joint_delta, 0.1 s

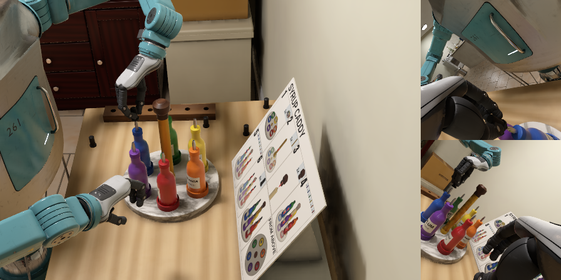R joints 78 71 -85 124 107 -25 -32, 422 -148 193, 16 38 -91, 38 83 41, 30, tips 15 24 124, 24 69 125, 6 69 125. L joints 96 60 -91 122 126 -63 -70, 338 143 214, 5 -15 -99, 49 86 -11, 5, tips 15 -38 124, 25 -57 126, 7 -58 125. Torso joints 325. Base. Camera 789 -874 1026, -20 74 -64, 97 23 -4

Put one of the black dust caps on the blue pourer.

R500500500500501500499500t500500500i500499500m500499500 L493504502495509499489495t502491497i499505498m500503499 B500500500
